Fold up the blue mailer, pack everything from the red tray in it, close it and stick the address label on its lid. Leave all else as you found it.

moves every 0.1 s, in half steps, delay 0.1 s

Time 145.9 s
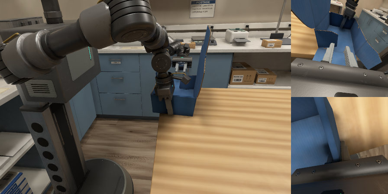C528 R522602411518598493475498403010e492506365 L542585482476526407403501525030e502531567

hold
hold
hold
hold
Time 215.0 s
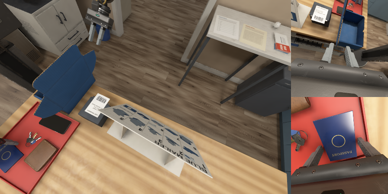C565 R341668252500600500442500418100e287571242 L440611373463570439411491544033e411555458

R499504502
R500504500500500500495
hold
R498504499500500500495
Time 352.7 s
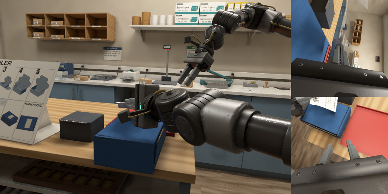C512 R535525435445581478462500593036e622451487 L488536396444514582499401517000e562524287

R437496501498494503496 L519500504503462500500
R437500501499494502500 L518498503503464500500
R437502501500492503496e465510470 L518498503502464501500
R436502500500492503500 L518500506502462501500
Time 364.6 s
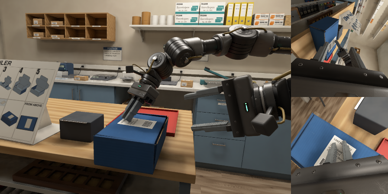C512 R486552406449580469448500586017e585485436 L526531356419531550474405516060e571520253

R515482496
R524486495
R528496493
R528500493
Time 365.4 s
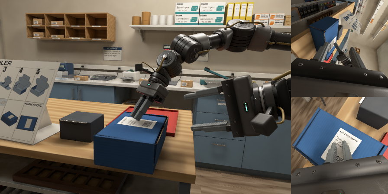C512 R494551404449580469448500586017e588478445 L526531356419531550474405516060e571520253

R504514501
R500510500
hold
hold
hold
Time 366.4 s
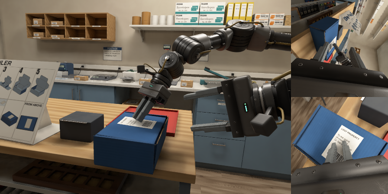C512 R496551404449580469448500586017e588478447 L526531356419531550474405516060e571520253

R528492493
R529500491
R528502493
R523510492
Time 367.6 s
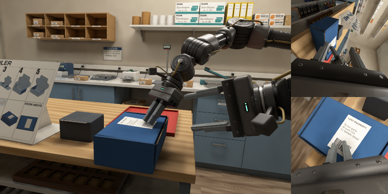C512 R504553401446579470448498586017e591475453 L526531356419531550474405516060e571520253

R502506501
hold
hold
hold
R500500503
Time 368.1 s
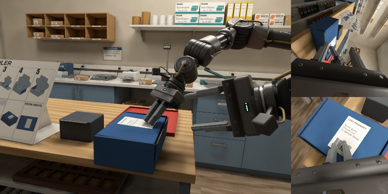C512 R504553401443577470449495586017e591475455 L526530356419531550474405516060e571520253

R499492502
R493484502
R485480504
R479486505
R475494507
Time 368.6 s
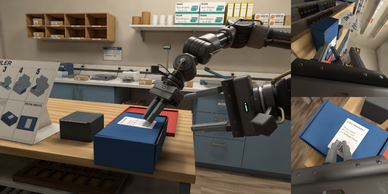C512 R503551402443577470449495586017e591474455 L526531356419531550474405516060e571520253

R472498507
R472500507
R475506507
R478512506
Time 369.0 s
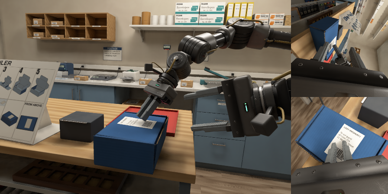C512 R498550403443577470448495586017e590475451 L526531356419531550474405516060e571520253

R486516502
R494516501
R499510502
hold
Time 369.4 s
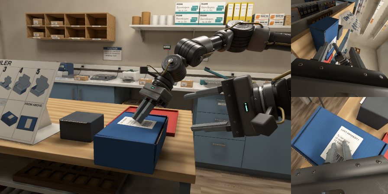C512 R495553403443577470448495586017e589478449 L526531356419531550474405516060e571520253

hold
hold
R500498500
R499492502
R489486505
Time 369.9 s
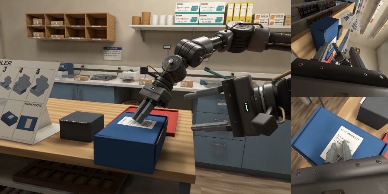C512 R495553404443577470448495586017e589479449 L526531356419531550474405516060e571520253

R480482507
R471488509
R467494508
R465504507
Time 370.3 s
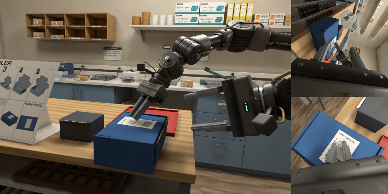C512 R492550405443577470448495585017e588478447 L526531356419531550474405516060e571520253

R468510506
R479514505
R490512503
R499510502
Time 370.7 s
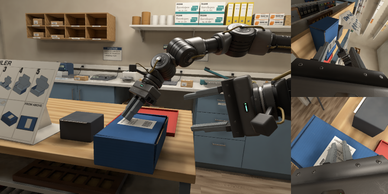C512 R485551406443577470448495585017e586483440 L526531356419531550474405516060e571520253

hold
hold
hold
R500486500500500500505
R503468502500500500510
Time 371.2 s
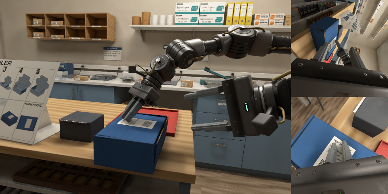C512 R485552406443577470448495586017e586484440 L526531356419531550474405516060e571520253

R514444508500504500500
R530434517500510497518
R542428524498514496500
R549434528498518496512
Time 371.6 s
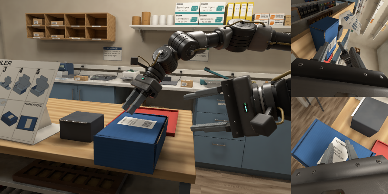C512 R488544407443577472451495587039e588476444 L526531356419531550474405516060e571520253

R551438532499520494500
R551440532499520494511e532434541
R551438532499520494500
R551438532499520494512
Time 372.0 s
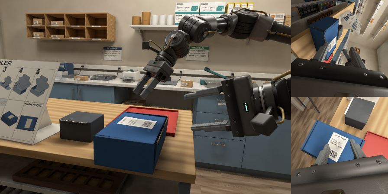C512 R497531413441578478462497593062e594464454 L526531356419531550474405516060e571520253

R551438535499520494500
R550442534499518494505
R542452528499516494500
R530464520498512496500
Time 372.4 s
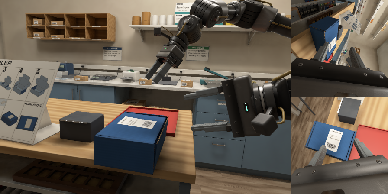C512 R507519420441580486475499597080e601453461 L526531356419531550474405516060e571520253

R516478512
hold
hold
R500502500
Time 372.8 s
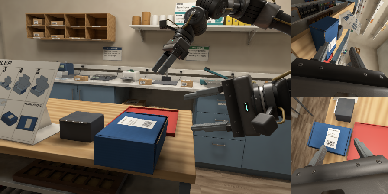C512 R511514423442580488480500598080e604449463 L526531356419531550474405516060e571520253

hold
hold
hold
hold
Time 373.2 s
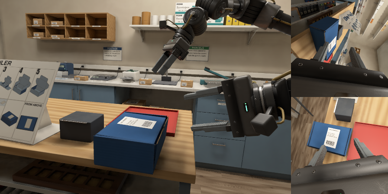C512 R511514423442581488480500598080e604449463 L526531356419531550474405516060e571520253

hold
hold
hold
hold
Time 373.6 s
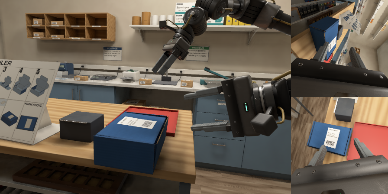C512 R511514423442581488480500598080e604449463 L526531356419531550474405516060e571520253

hold
hold
hold
hold
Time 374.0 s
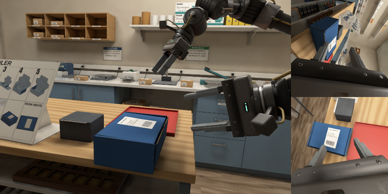C512 R511514423442581488480500598080e604449463 L526531356419531550474405516060e571520253

done
